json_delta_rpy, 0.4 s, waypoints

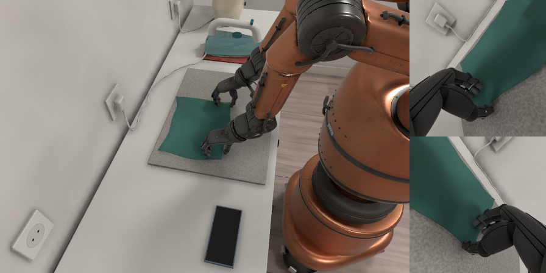R 532 -36 24, 4 0 -100, 100 4 4, 32, tips 12 17 105, 18 62 105, 3 62 105, -10 63 102. L 517 169 24, 3 0 -100, -100 -3 -3, 33, tips 12 -16 104, 18 -62 105, 3 -62 105, -10 -63 102. Camera 416 685 730, 17 -61 -77, -97 -22 -3

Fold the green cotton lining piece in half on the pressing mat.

{"right": {"position": {"x": 5.1, "y": 1.0, "z": -4.1}, "rotation": {"roll": -0.1, "pitch": 0.0, "yaw": 0.0}, "grip": 0.17, "thumb": {"thumb_x": 0.5, "thumb_y": 4.9, "thumb_z": 0.0}, "index": {"index_x": 0.0, "index_y": -7.2, "index_z": 0.0}, "middle": {"middle_x": 0.0, "middle_y": -7.2, "middle_z": 0.0}, "ring": {"ring_x": 0.0, "ring_y": -10.2, "ring_z": 0.0}}, "left": {"position": {"x": 5.1, "y": 0.3, "z": -3.6}, "rotation": {"roll": 0.1, "pitch": -0.1, "yaw": 0.0}, "grip": 0.15, "thumb": {"thumb_x": 0.0, "thumb_y": -5.1, "thumb_z": 0.0}, "index": {"index_x": 0.0, "index_y": 8.9, "index_z": 0.0}, "middle": {"middle_x": 0.0, "middle_y": 8.7, "middle_z": 0.1}, "ring": {"ring_x": 0.0, "ring_y": 9.0, "ring_z": 0.0}}}
